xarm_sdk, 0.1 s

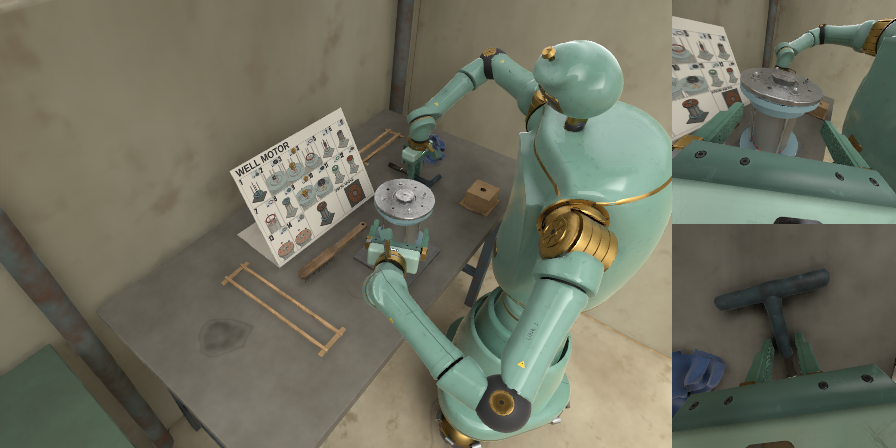R 407 -336 14, 0 0 -100, 47 88 0, 30. L 407 119 199, -3 -99 -14, -100 3 0, 108. Base. Camera 374 871 952, 18 -69 -70, -97 -24 -1
right.set_servo_cartesian([407.0, -336.3, 14.4, -179.9, -0.2, 152.2])
right.set_gripper_position(232)
left.set_servo_cartesian([407.1, 119.3, 199.4, -178.7, -82.1, -93.3])
left.set_gripper_position(837)
base.move(0.0, 0.0, 0.0)

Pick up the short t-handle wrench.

right.set_servo_cartesian([407.1, -336.7, 14.8, -179.9, -0.2, 152.2])
right.set_gripper_position(0)
left.set_servo_cartesian([407.2, 119.4, 199.5, -178.7, -82.1, -93.3])
